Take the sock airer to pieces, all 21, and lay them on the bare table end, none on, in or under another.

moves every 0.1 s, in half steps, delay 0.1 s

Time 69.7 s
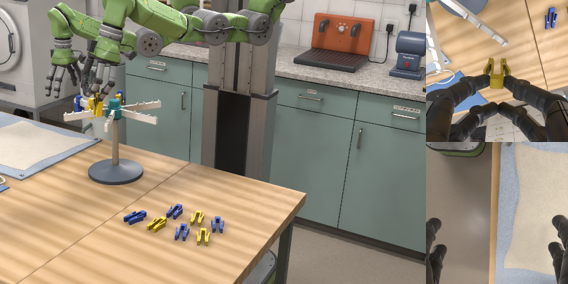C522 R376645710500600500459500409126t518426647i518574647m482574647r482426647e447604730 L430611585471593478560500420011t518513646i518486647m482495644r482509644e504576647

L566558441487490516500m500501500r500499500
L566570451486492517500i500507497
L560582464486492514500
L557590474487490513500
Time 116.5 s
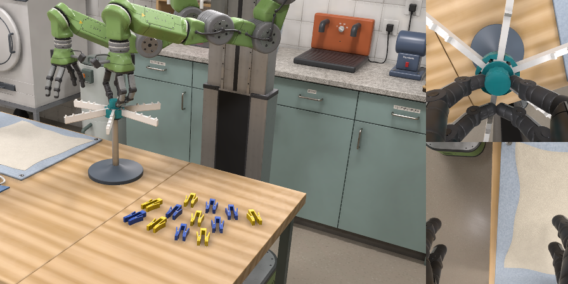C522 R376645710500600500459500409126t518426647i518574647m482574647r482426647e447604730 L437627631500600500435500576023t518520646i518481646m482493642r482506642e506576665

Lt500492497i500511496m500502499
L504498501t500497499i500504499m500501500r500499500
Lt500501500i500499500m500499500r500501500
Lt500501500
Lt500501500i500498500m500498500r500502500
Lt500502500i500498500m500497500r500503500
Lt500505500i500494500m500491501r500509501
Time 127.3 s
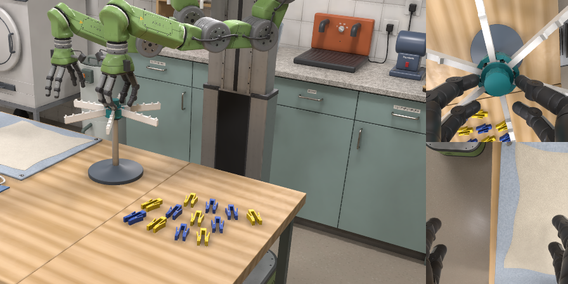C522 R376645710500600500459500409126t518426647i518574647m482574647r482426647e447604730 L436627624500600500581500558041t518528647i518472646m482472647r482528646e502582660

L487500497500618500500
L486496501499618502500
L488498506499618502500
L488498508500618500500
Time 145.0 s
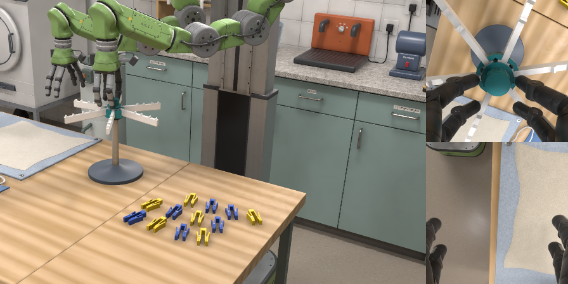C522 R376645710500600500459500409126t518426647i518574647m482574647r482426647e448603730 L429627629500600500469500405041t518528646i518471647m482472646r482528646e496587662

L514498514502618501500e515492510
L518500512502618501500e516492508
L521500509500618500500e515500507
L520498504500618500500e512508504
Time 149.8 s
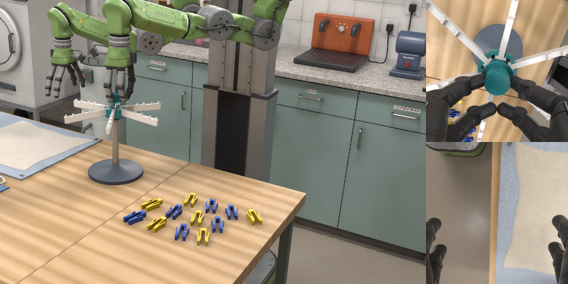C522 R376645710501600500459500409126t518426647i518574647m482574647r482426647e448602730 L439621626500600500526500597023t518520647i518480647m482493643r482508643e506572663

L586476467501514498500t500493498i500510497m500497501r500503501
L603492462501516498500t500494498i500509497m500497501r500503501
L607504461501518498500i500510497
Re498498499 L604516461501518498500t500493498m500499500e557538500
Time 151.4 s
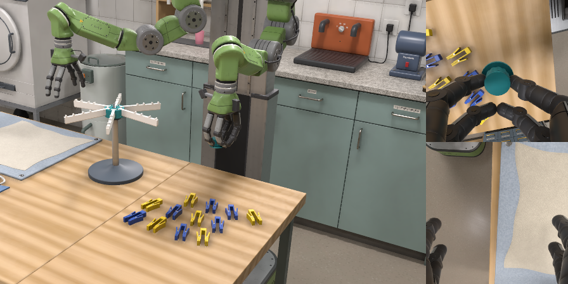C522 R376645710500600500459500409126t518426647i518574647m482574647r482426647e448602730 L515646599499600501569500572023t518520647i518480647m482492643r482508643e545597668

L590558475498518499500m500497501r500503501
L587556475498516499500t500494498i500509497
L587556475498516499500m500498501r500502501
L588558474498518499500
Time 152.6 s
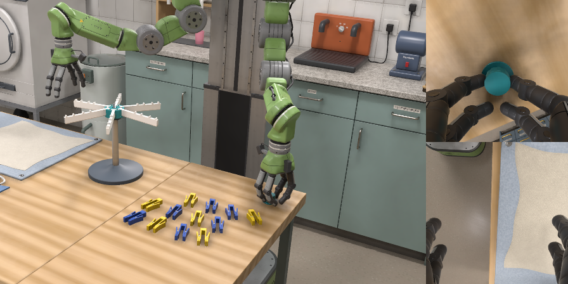C522 R376645710500600500459500409126t518426647i518574647m482574647r482426647e448602730 L552681588500600500585500553024t518520647i518480647m482489645r482512645e555612664

hold
Lt501493497m500501499r500499499
hold
L499502502
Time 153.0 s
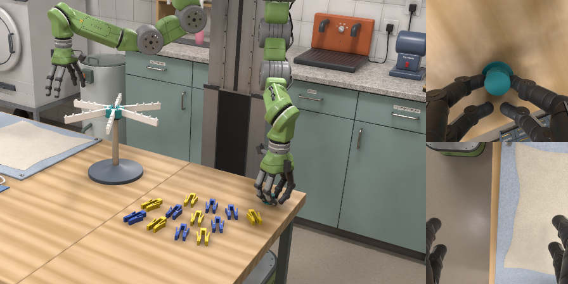C522 R376645710500600500459500409126t518426647i518574647m482574647r482426647e448602730 L552681588500600500585500553024t519520646i518480647m482489644r482511644e555613665

Lt500491497i500513496m500503499r500497499
Lt500489497i500514496m500504499r500496499
Lm500504498
Lm500503499r500497499
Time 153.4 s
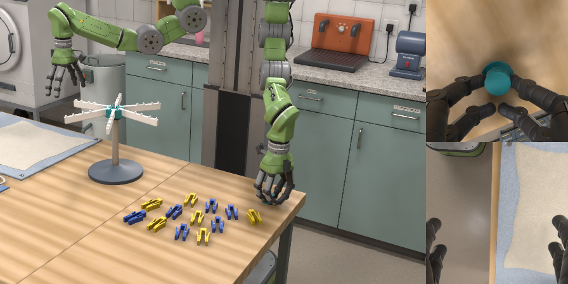C522 R376645710500600500459500409126t518426647i518574647m482574647r482426647e448602730 L552681588500600500585500553023t519520647i518481647m482492643r482508643e555613665

Li500513496m500501500r500499500
R502500501 L500504503t500495498i500507498
L499502502t500500499i500501500m500499500r500501500
Lt500501500i500499500r500501500
L502500501t500501500i500498500m500498500r500502500
Lt500501500i500497500m500497500r500503500
L502498501t500502500i500496500m500496500r500504500
L500484503t500506500i500492500m500488502r500512502
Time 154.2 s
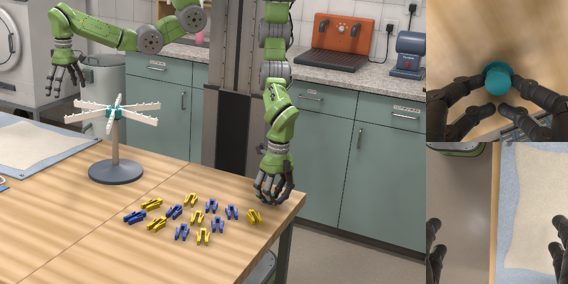C522 R376645710500600500459500409126t518426647i518574647m482574647r482426647e448602730 L552681588500600500585500553027t519522647i518479646m482491643r482510643e555613664

L499462502t500504500m500487503r500513503
L486438504500510500500i500497500m500488503r500511503
L464418512500524500500r500507502
L438412519502538501500i500501500m500496501
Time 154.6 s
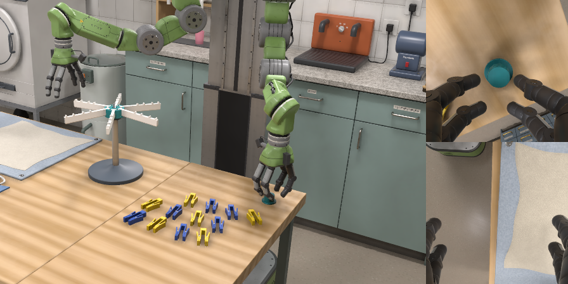C522 R376645710500600500459500409126t518426647i518574647m482574647r482426647e448602730 L551674588500600500586500551039t519527647i518472646m482478645r482522646e554611665

L417412523502550501500
L405416525502560501500r500501500
L399418529502564501500m500499500r500501500
L399420529503564500500
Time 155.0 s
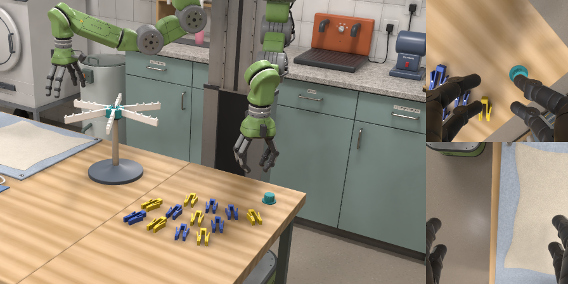C522 R376645710500600500459500409126t518426647i518574647m482574647r482426647e448602730 L534656592500600499598500519038t519527647i518473646m482475646r482526647e551605667

L399422529503564500500
L400426527502564501500
L405432528502564501500
L406442529502564501500
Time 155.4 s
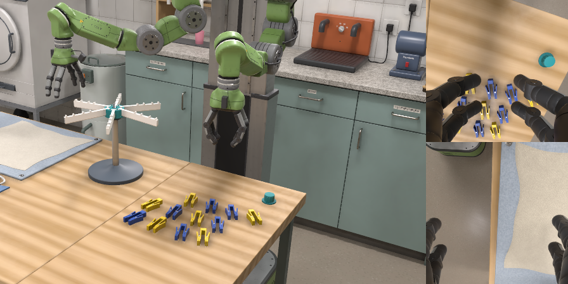C522 R376645710500600500459500409126t518426647i518574647m482574647r482426647e448602730 L510638599501600499594499466038t519527647i518473646m482474646r482526647e542596665

L409450529502564501500
L413458527502564501500
Re500502500 L416466527502564501500e460468488
L420474528502564501500e459472490
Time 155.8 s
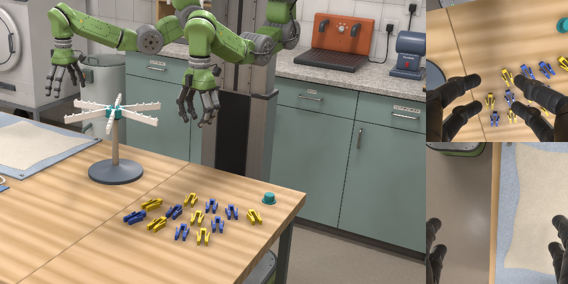C522 R376645710500600500459500409126t518426647i518574647m482574647r482426647e448602730 L491628605501600500568499427038t519527647i518473646m482474646r482526647e534589663

Re498502499 L423478528502564501500e462474492
L424484526500564503500
L426488527500564503500
L429494527499562502500
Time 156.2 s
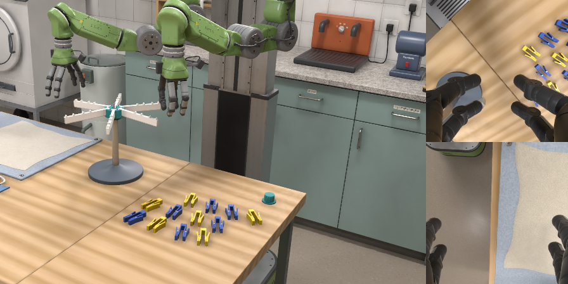C522 R376645710500600500459500409126t518426647i518574647m482574647r482426647e448603730 L476624610501600500532500405038t519527647i518473646m482474646r482526647e527585661

L430498526499562502500
L432504527500564503500
L433506525500564503500
L440506523499556502500
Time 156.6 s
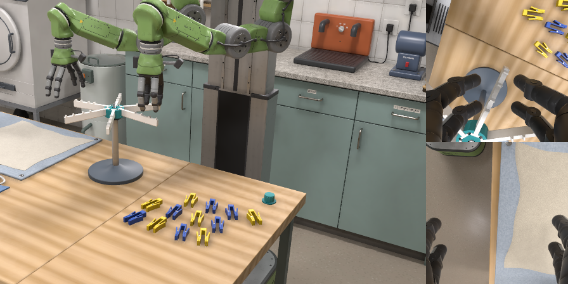C522 R376645710500600500459500409126t518426647i518574647m482574647r482426647e448603730 L460624615501600500485500401038t519527647i518473646m482474646r482526647e517585660

L452504521499546502500
L470502514500532503500
L489500507
hold
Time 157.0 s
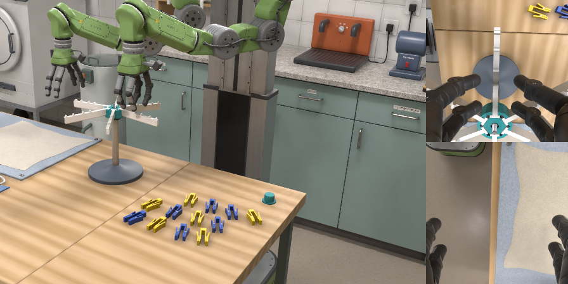C522 R376645710500600500459500409126t518426647i518574647m482574647r482426647e448603730 L448625619500600500451501413038t519527647i518473646m482474646r482526647e510586660

hold
L504498501
hold
hold
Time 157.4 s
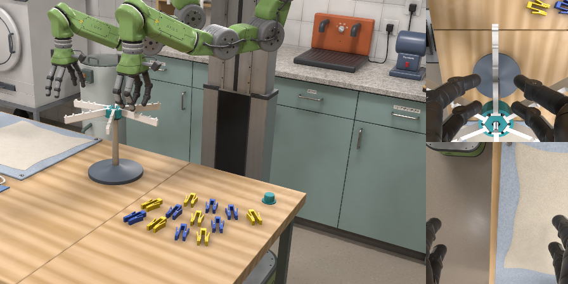C522 R376645710500600500459500409126t518426647i518574647m482574647r482426647e448603730 L448625619500600500451500413038t519527647i518473646m482474646r482526647e510586660

L504496501
hold
hold
hold
R503494500 L504516501498498499500t500497500i500503500m500502500r500497500
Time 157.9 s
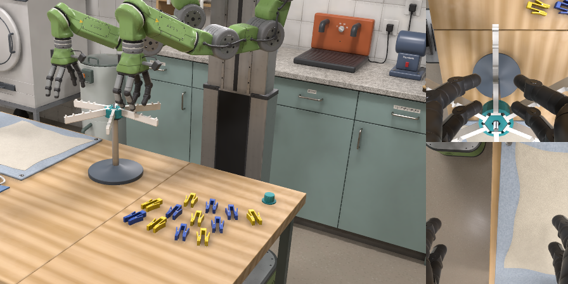C522 R376645710500600500459500409126t518426647i518574647m482574647r482426647e448603730 L448625619500600500451500413038t519527647i518473646m482474646r482526647e510586660

L506538502498496499500t500494500i500505500m500504500r500495500e505518504
L505542504500496500500m500504500r500495500e506518505
L503530503t500494500i500505500m500504500r500495500
R503498503 L503514500t500494500i500505500m500504500r500495500
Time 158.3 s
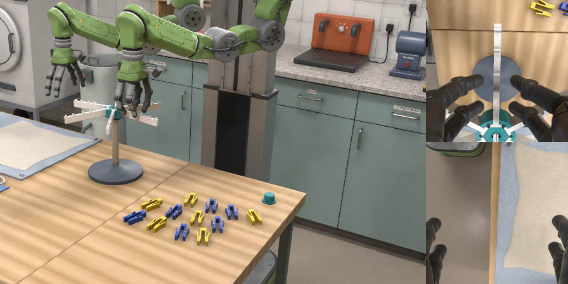C522 R376644710501600500459500409126t518426647i518574647m482574647r482426647e448602730 L449631620501600500453500412029t519522647i518477646m482477646r482522647e511589661

L504504501t500494500i500505500m500504500r500495500
L504500501t500494500i500505500m500504500r500495500
Lt500494500i500505500m500504500r500495500
L502498501t499494500i500505500m500504500r500495500
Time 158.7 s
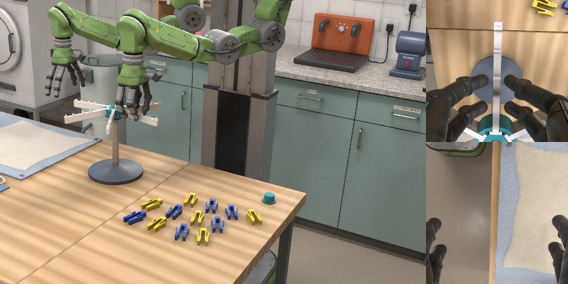C522 R376644710500600500459500409126t518426647i518574647m482574647r482426647e448602730 L449633620500600500453500412016t519514647i518483646m482482646r482516647e511590661

Lt499494500i500505500m500504500r500495500
Lt500494500i500505500m500504500r500495500
Lt500499500i500501500m500504501r500494500
L503492503498500499500i500500499m500504500r500494499
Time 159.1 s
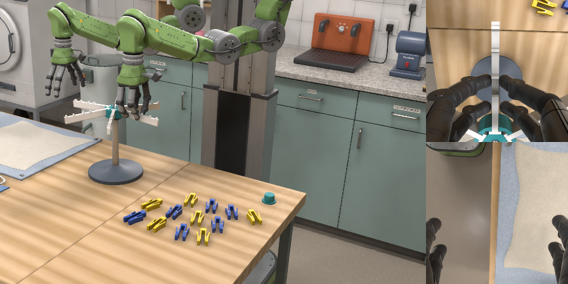C522 R376644710500600500459500409126t518426647i518574647m482574647r482426647e448602730 L449633620500600500453500412005t518508648i518487647m482487647r482510647e511590661

L503482503497500495500t500496498i500504498m500501499r500498499
L502466501495500493500t500490496i500511496m500508496r500492496
L502452501497500495500t500486494i500519493m500516493r500484492e488454498
L502444501t500485493i500523490m500520491r500481490e494440498
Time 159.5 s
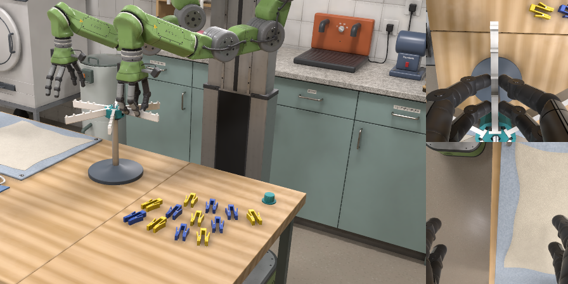C522 R376644710500600500459500409126t518426647i518574647m482574647r482426647e448602730 L449628620504600498453500411003t518506647i518487647m482488646r482508646e509585661

L504444501e497442497
L504464501e497464497
Li500521490m500518491
hold
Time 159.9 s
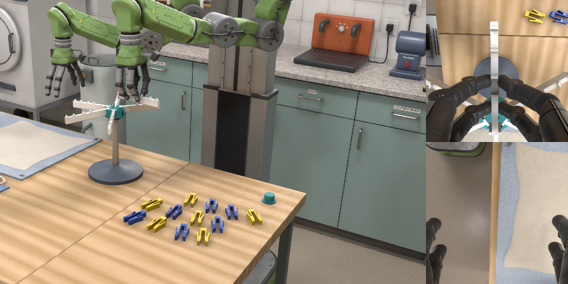C522 R376644710500600500459500409126t518426647i518574647m482574647r482426647e448602730 L449619620504600497453500411002t518506647i518488647m482489646r482507646e509577661

hold
hold
hold
L504500501500500500500
L504502501
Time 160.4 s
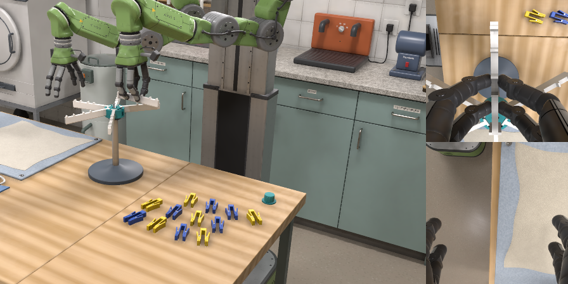C522 R376644710501600500459500409126t518426647i518574647m482574647r482426647e448602730 L449620620505600497453500412002t518506647i518488647m482489646r482507646e509577661

hold
hold
L503498503
L506500502t500486493m500517492r500483491
L525512497500488500500t500487494i500519492m500516493r500484493
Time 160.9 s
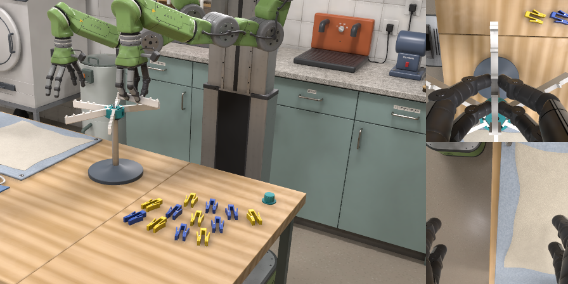C522 R376644710500600500459500409126t518426647i518574647m482574647r482426647e448602730 L449620620505600498453500411002t518506647i518488647m482489646r482507646e509577661

L553530489500472500500t500488494i500518492m500515493r500486493e537512505
L584548483500456500500t500489495i500517493m500514494
L603558478500448500500m500513494r500487494
L610564476500442500500i500516493
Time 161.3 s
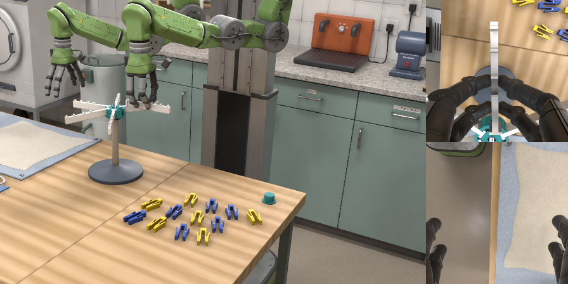C522 R376645710501600500459500409126t518426647i518574647m482574647r482426647e448602730 L461628617505600499476500403003t518506647i518488647m482489646r482507646e521583663

L610566476500440500500m500513495
L610566473501440498500r500488494
L610566473501442498500t500490495
L608566472498442499500
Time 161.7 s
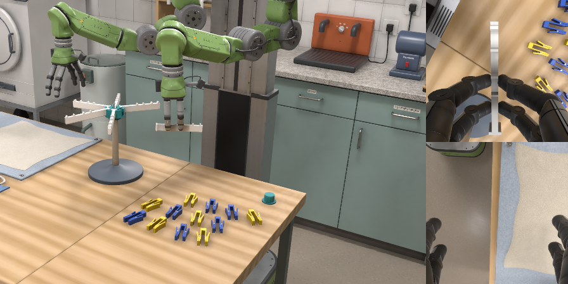C522 R376644710501600500459500409126t518426647i518574647m482574647r482426647e448602730 L481640612505600501514500401003t518506647i518488647m482488646r482507646e532589666

L608566472498442499500i500515494m500513495
L609564470500442500500
L611564469500442500500
L609566468498440499500
